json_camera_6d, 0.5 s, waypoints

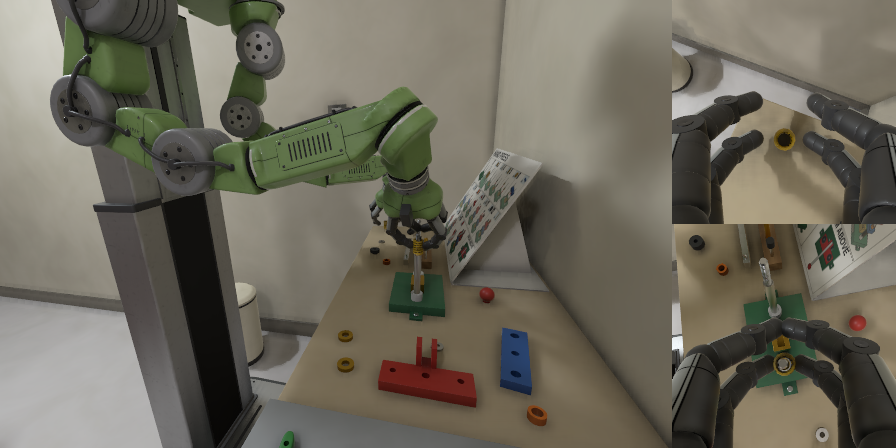R 158 22 592, 31 58 75, 90 8 -43, 0, tips 18 -7 144, 18 5 143, -18 15 146, -18 -15 147. L 176 -22 1118, -1 58 81, 100 -7 6, 35, tips 19 26 147, 18 -25 147, -18 -26 147, -18 25 147. Base. Camera 345, -6 -96 -28
{"right": {"position": [0.158, 0.022, 0.592], "rotation": [0.309, -0.809, 0.499, 0.900, 0.080, -0.428], "gripper": 0.000, "thumb": [0.018, -0.007, 0.144], "index": [0.018, 0.005, 0.143], "middle": [-0.018, 0.015, 0.146], "ring": [-0.018, -0.015, 0.147]}, "left": {"position": [0.176, -0.022, 1.118], "rotation": [-0.093, -0.812, 0.577, 0.996, -0.072, 0.059], "gripper": 0.035, "thumb": [0.019, 0.026, 0.147], "index": [0.018, -0.025, 0.147], "middle": [-0.018, -0.026, 0.147], "ring": [-0.018, 0.025, 0.147]}, "base": [0.000, 0.000, 0.000]}

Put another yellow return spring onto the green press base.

{"right": {"position": [0.161, 0.074, 0.609], "rotation": [0.309, -0.809, 0.499, 0.900, 0.079, -0.429], "gripper": 0.000, "thumb": [0.018, -0.004, 0.142], "index": [0.018, -0.001, 0.140], "middle": [-0.018, -0.003, 0.139], "ring": [-0.018, 0.004, 0.139]}, "left": {"position": [0.176, -0.017, 1.120], "rotation": [-0.094, -0.811, 0.578, 0.996, -0.074, 0.057], "gripper": 0.005, "thumb": [0.019, 0.011, 0.146], "index": [0.018, -0.010, 0.145], "middle": [-0.018, -0.012, 0.146], "ring": [-0.018, 0.012, 0.145]}, "base": [0.000, 0.000, 0.000]}
